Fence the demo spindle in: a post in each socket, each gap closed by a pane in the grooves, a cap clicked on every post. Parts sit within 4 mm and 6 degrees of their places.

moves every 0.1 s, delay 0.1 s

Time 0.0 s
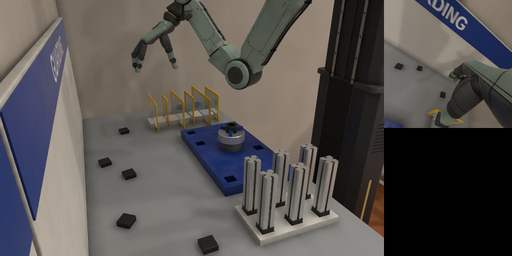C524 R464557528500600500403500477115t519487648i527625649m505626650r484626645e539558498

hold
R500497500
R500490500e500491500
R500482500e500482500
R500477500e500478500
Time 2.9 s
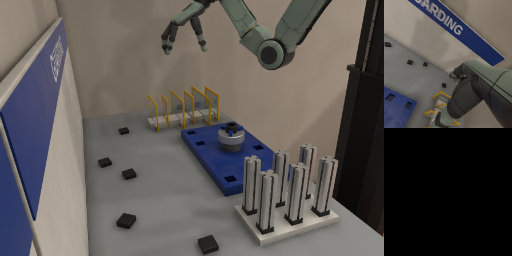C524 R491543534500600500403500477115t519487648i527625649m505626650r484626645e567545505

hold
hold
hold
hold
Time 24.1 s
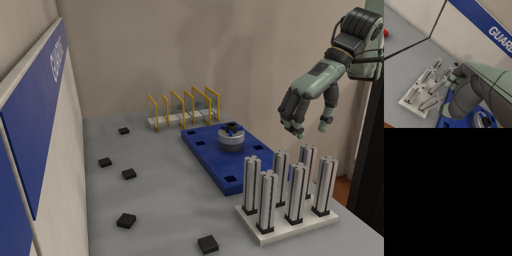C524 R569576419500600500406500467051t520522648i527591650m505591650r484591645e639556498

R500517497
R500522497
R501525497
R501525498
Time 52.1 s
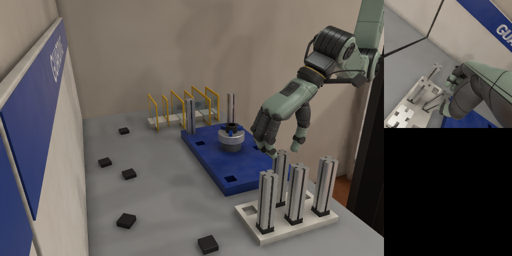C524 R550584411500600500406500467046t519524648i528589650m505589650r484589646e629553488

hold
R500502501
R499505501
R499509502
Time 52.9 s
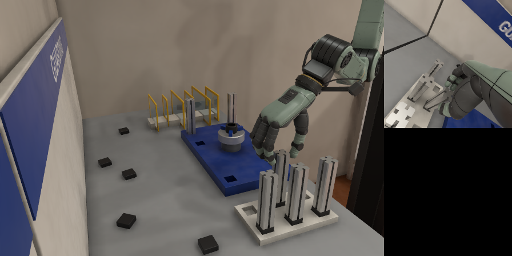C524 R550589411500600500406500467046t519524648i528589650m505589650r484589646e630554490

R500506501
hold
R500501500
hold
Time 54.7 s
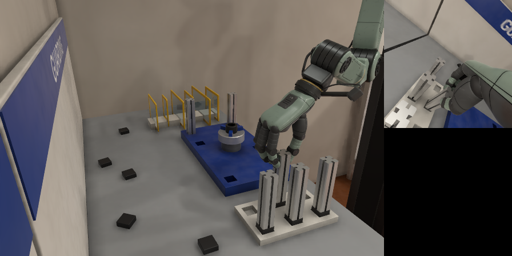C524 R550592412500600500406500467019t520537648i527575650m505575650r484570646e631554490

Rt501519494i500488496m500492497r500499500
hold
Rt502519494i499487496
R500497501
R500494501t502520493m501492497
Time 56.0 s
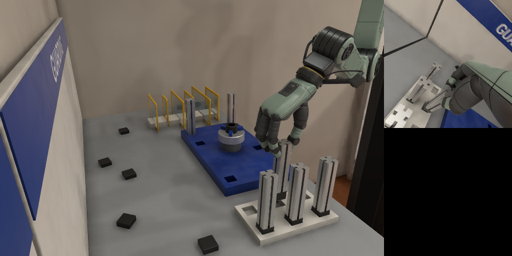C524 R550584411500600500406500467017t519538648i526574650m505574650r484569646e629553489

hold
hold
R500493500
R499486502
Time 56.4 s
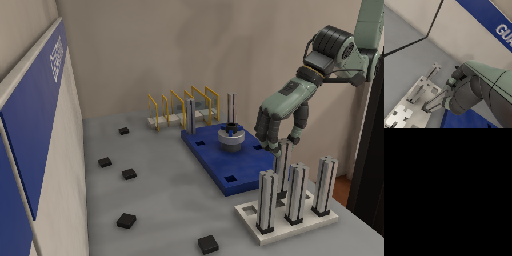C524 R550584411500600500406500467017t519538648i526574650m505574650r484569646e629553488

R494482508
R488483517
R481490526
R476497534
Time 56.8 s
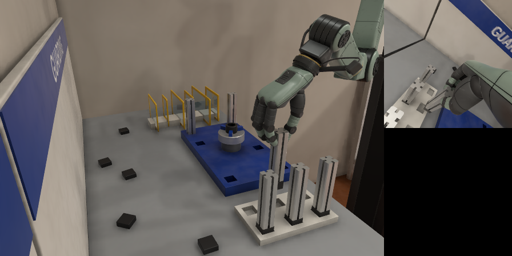C524 R546576416500600500406500467017t519538648i526574650m505574650r484569646e627553489

R474499538
R474498538
R473499537
R473499536
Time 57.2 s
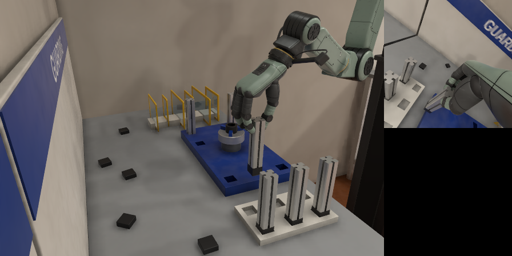C524 R535576433500600500406500467017t519538648i526574650m505574650r484569646e625553494

R473499536
R473500536
R473500536
R474500537
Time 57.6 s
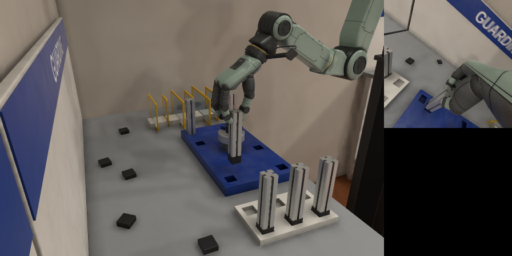C524 R522576449500600500406500467017t519538648i526574650m505574650r484569646e620553498

R476499539
R477499540
R481501542
R484502544
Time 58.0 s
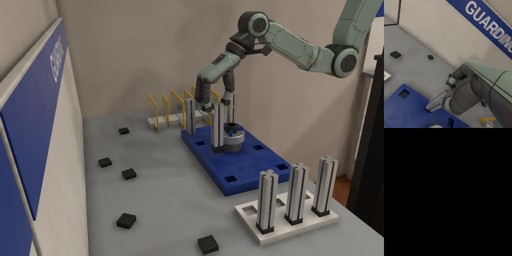C524 R512576467500600500406500467017t519538648i526575650m505574650r484569646e615552502

R485501544
R485501542
R485505537
R487511531
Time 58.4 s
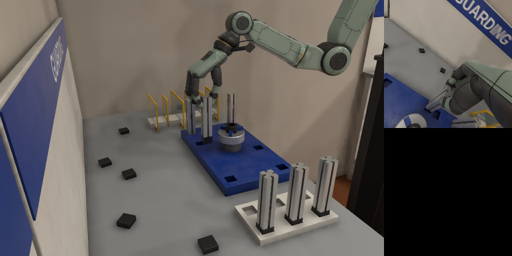C524 R505578486500600500406500467017t519538648i526574650m505574650r484569646e611551507

R491512522
R496511513
R499506506t503526491m501489495
hold
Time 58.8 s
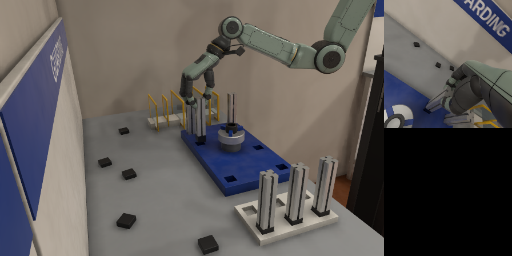C524 R501583494500600500406500467017t519538648i526574650m505574650r484569646e611550509

R500499500
hold
hold
R499502501499498500500
R499504502497497500500
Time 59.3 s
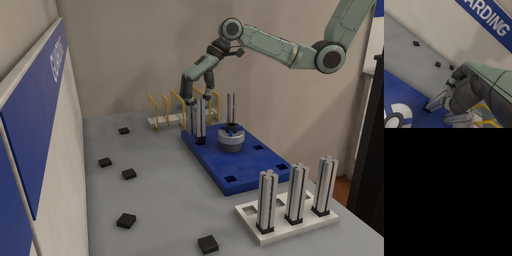C524 R501583494500600500406500467017t519538648i526574650m506574650r484569646e611550509

R500505502498498500500
R500505502
R501505500
R501505500
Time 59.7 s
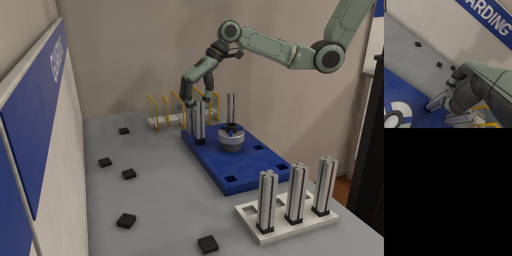C524 R501586495500600498407499464017t520538648i526574650m506574650r484569646e611550510

R500505500
R500505500
R501505500
R501505500
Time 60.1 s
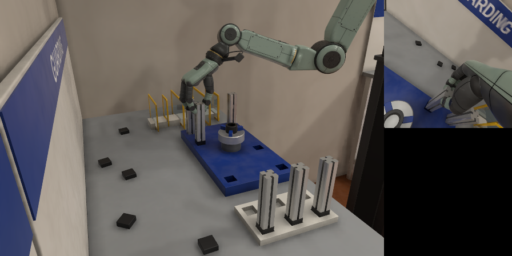C524 R501588495500600498407499464017t520538648i526574650m506574649r484569646e611551510

R501505500
R501505499
R500505499
R500505500
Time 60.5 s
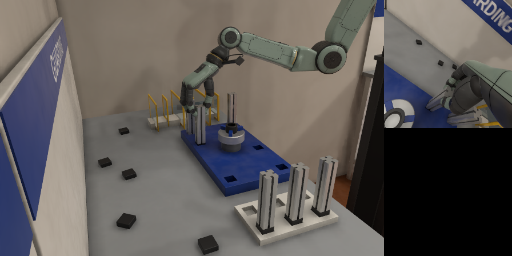C524 R501590495500600498407499464017t520538648i526574650m506574649r484569646e612551510

R500505500
R501505500
hold
hold
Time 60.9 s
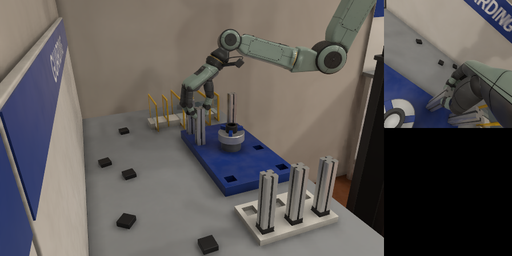C524 R501592495499600498407499464017t520538648i526574650m506574649r484569646e612551510

hold
R500504500t501514496i500490497m500494498
R500503500t500501500i500499500m500499500
R500502500t500499500i500501500m500501500r500501500
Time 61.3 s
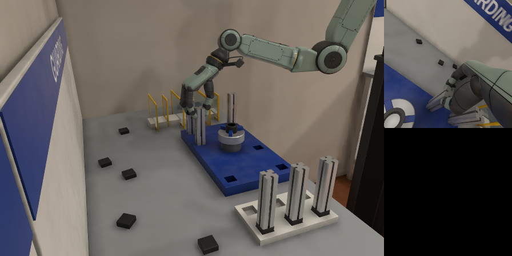C524 R501592495500600498407499464018t520538648i526575650m506574650r484569646e612551510

R501501500
Rt500499500i500501500m500501500r500502500
R501500500t500499500i500501500m500501500r500502500
R501498500t500495500i500505500m500505500r500505500
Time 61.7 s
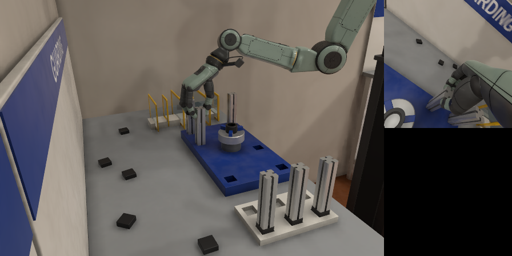C524 R501592495500600498407499464020t520536648i526576650m506576650r484571646e612551510

R501494500t500490500i500508500m500508500r500510500
R500488500501501500500t500485500i500511500m500511500r500517500
R500481500t499483500i501508500
R501474500501501501500t499482500m500505500
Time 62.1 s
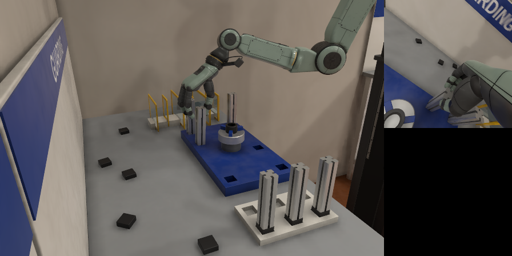C524 R500591495500600499406500465037t520530648i527587650m506586650r484587646e612551510

R504471501t499483500
R504484501501501499500
R499492501t499493501
R496497500501501499500t499502501
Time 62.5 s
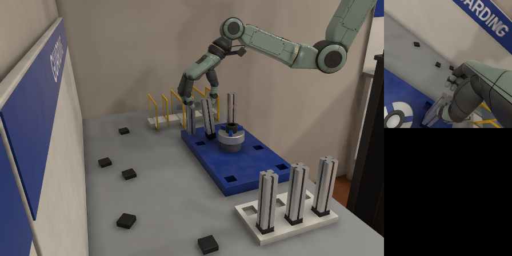C524 R502581495499600499406499466056t519513648i527588650m506588650r484589646e610550510

Rt500508501
Rt500510500
hold
hold
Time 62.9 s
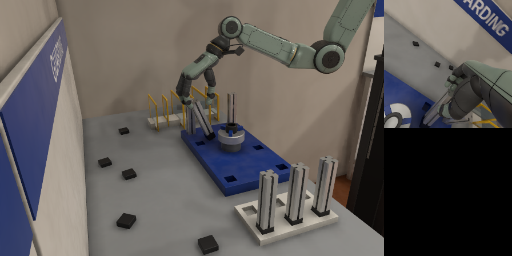C524 R501581495500600500406500467047t519522649i527588650m506589650r484589646e610550510

hold
R498501500
hold
Rm499500500
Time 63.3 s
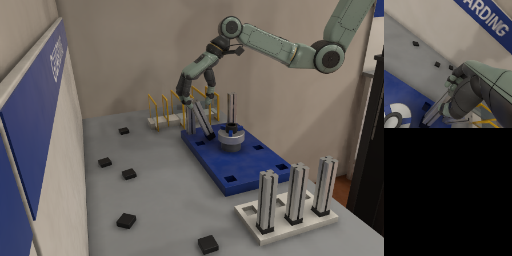C524 R501582495500600500406500467046t519523648i527588650m506589650r484589646e610550510

hold
hold
hold
R503495496
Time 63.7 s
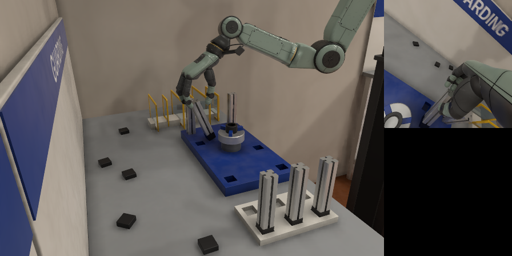C524 R501582495500600500406500467046t519523648i527588650m505589650r484589646e610550510

R507489491
R513484484
R520483476
R524487468
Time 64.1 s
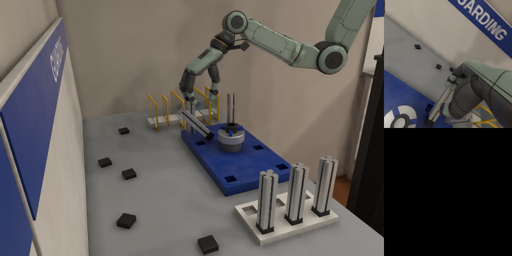C524 R507575488500600500406500467046t519523648i527588650m505589650r484589646e613551507

R527493463
R529497461
R530499461
R530500461
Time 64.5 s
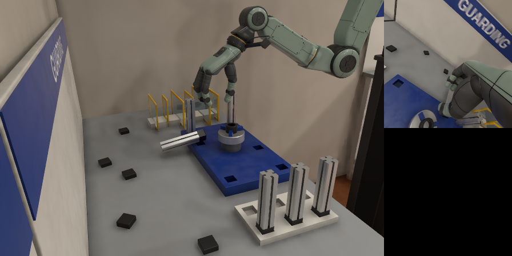C524 R519573471499600501406500467046t519523648i527588650m505589650r484589646e622554504

R529501462
R529501462
R529500462
R529501463
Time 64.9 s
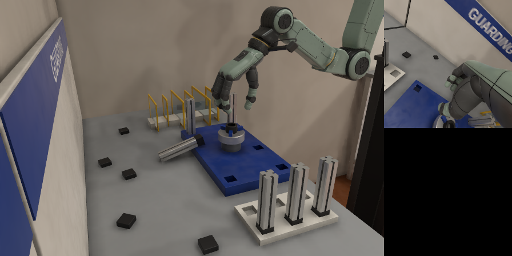C524 R532574454499600501405500467046t519523648i527588650m505589650r484589646e629555501

R529502464
R529501464
R529499463
R529499463
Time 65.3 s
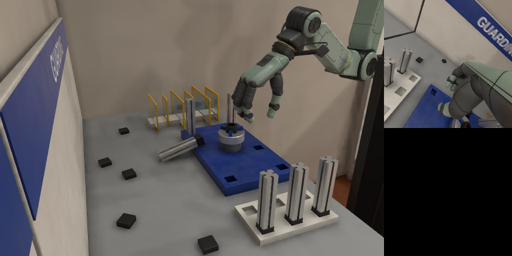C524 R545574438499600501405500467046t519523648i527588650m505589650r484589646e633556499

R529499463
R529498462
R530498462
R529499462
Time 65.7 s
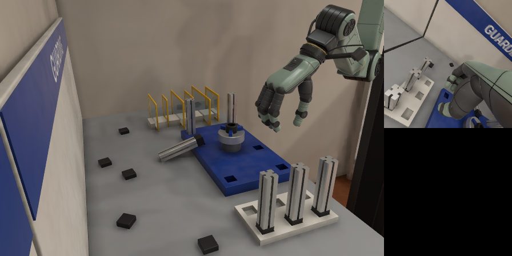C524 R559573421499600501406499467046t519523648i527588650m505589650r484589646e634555494

R529500463
R528501464
R525503466
R519511475
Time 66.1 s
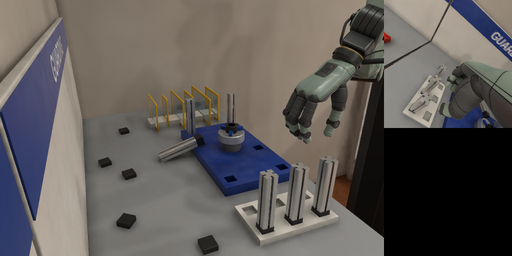C524 R571574405499600501406500467046t519523648i527588650m505589650r484589646e635554487

R512519485
R506522494
R502518498
R500515500
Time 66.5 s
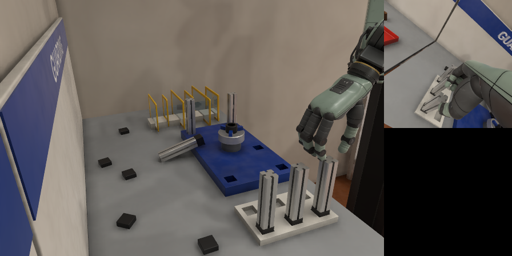C524 R575582401500600501406500467046t519523648i527588650m505589650r484589646e636554488

R500514500
R500513499
R500513500
R500511501
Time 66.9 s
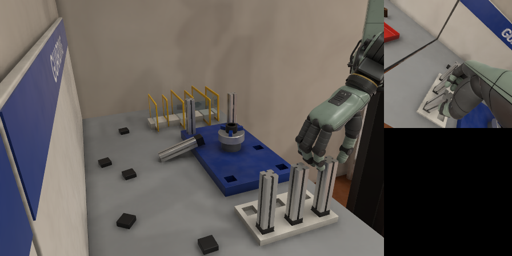C524 R575588401500600500406500467046t519523648i527588650m505589650r484589646e637555489

R500510501
R500506500
R500504500
hold
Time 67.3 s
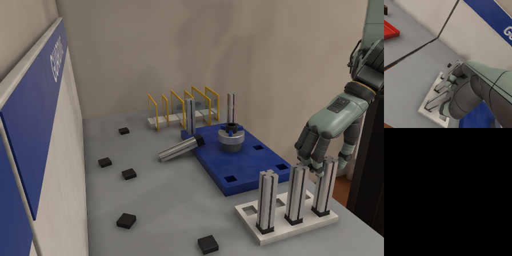C524 R575591401500600500406500467046t519523648i527588650m505589650r484589646e638555490

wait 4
R500499500
hold
hold
hold
Rt500503500i500497500m500496500r500496500
Rt500506500i500493500m500493500r500493500
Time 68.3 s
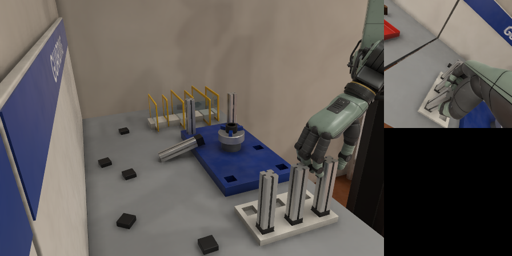C524 R575591401500600500406500467046t519523648i527588650m505589650r484589646e638555490

Rt500509500i500490500m500490500r500490500
Rt500511500i500489500m500489500
Rt500509500i500495500m500495500r500494500
Rt500499500m501499500r500495500
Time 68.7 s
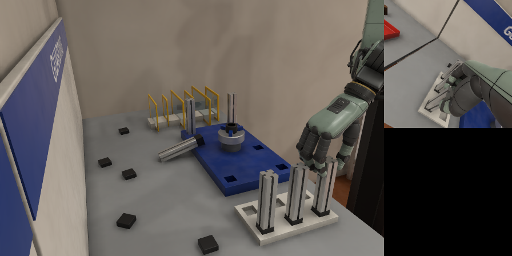C524 R575591401500600500406500467027t519532649i527578650m505578650r484579646e638555490

Rt501509497i500494498m501498498r500494500
Rt502520494i499488496m501494497
Rt503530490i499484495m500492497
Rt503528491i499484495m500492497
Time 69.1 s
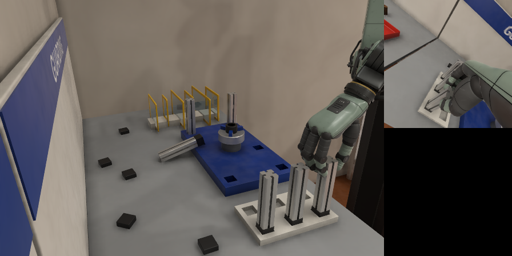C524 R575591401500600500406500467025t519533648i527577650m506578649r484573646e638555490

Rt503528491i500482495m500490497r500499500
Ri500482494
Rr500499500
Rt503527491
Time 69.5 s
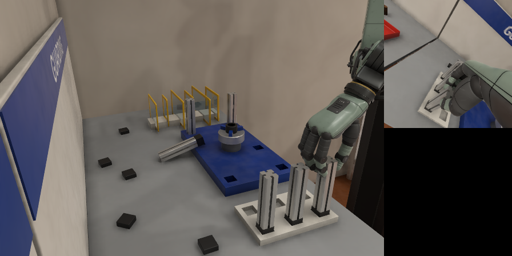C524 R575591401500600500406500467024t519534648i528577650m505577650r484572646e638555490

Rt503526492i499484495
R501499500t503525492m500491497
R501497500t503524492i499485495
R501494500
R500492500t502523493m501492497
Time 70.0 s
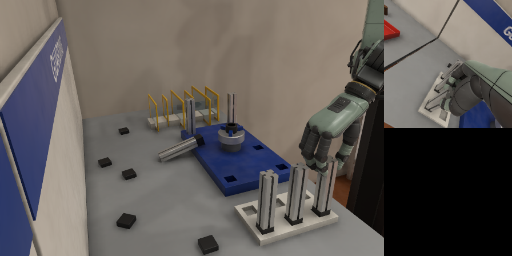C524 R575590401500600500406500467024t520534648i527577650m505577650r484572646e638555490

R500490500
R500487500
R499486500t502522493i500486495
R499485500
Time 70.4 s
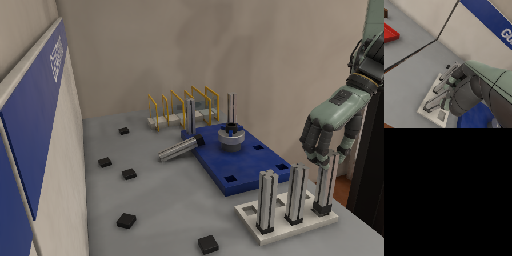C524 R575585401500600500406500467024t520534648i527577650m505577650r484572646e637554489

R500484500
R500484501t502523493i499485496
R498485509t502525492i499484495m500491497
R494489522
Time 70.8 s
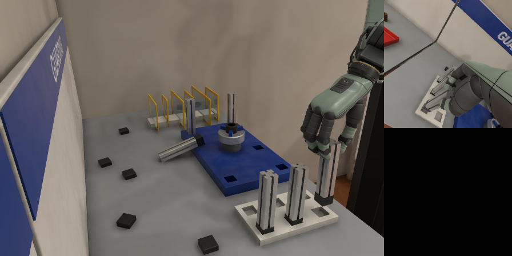C524 R574578402500600500406500467024t520534648i527577650m505577650r484572646e636554488

R491493535
R488497544t502524493
R487500548
R486501548t502523493i500485495m500492497
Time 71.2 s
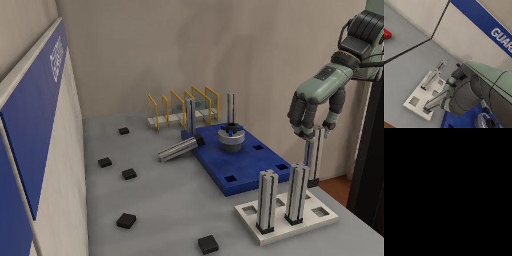C524 R570577417500600500406500467024t520534648i527577650m505577650r484572646e638556496

R485501546
R486501546
R488501547
R489500547
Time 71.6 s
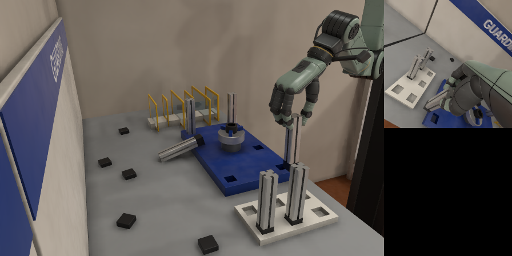C524 R564577438500600500406500467024t519534648i527577650m505577650r484572646e644557507

R489500547
R487500547
R486501546
R486501546t502522493i500486496m501492497
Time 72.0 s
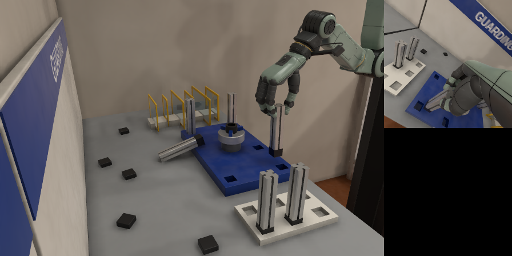C524 R558578462500600499406500467024t519534648i527577650m505577650r484572646e653557513

R487504544
R488507540
R491510531
R494511520
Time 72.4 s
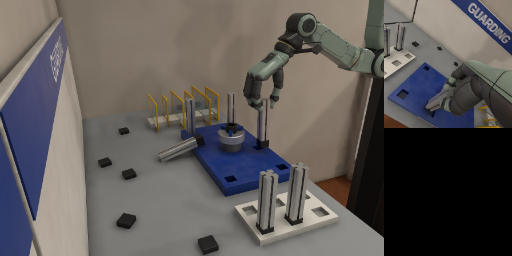C524 R553580478500600499406500467024t520534648i528577650m505577650r484572646e656557512

R498509510
R500504503
hold
hold
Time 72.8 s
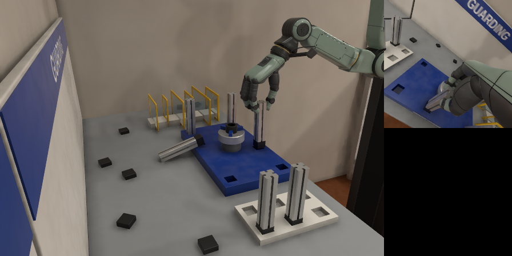C524 R552583482500600500406500467024t520534648i528577650m505577650r484572646e658556512

hold
R501500501501500501500
R501500502501499502500
R502500502501499502500
R502500502
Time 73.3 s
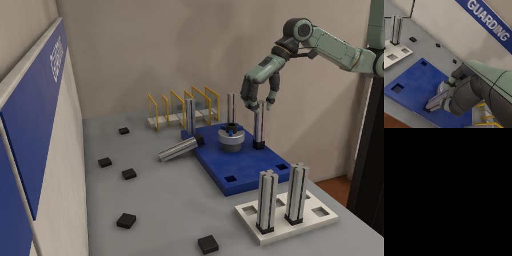C524 R552583483498600501406499466024t520534648i528577650m505577650r484572646e659556512

R501501501500500501500
R500502501
R500504501
R500504500
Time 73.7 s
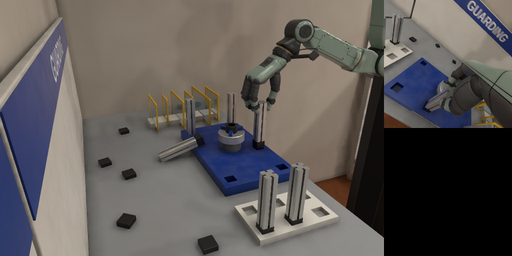C524 R552584483497600501406498466024t520534648i528577650m505577650r484572646e660556512

R501504500
R501505500
R500505500
R500505500
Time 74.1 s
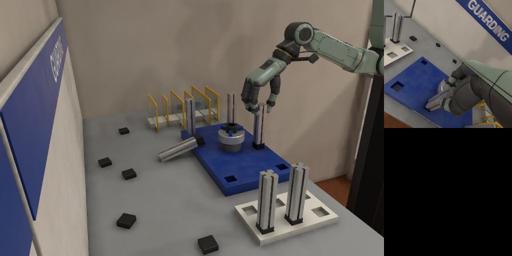C524 R552587483497600501406498466024t520534648i528577650m505577650r484572646e661556512

R500505500
R500505500
R501505500
R501505500
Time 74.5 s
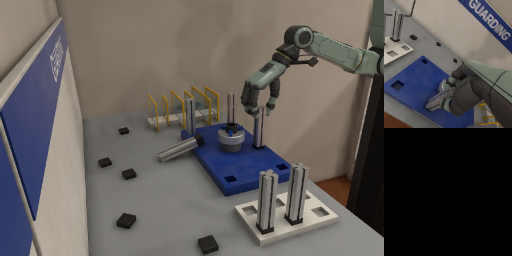C524 R552589483497600501406498466024t520534648i528577650m505577650r484572646e662556512

R500505501
R500505501
R500504500
R500503500
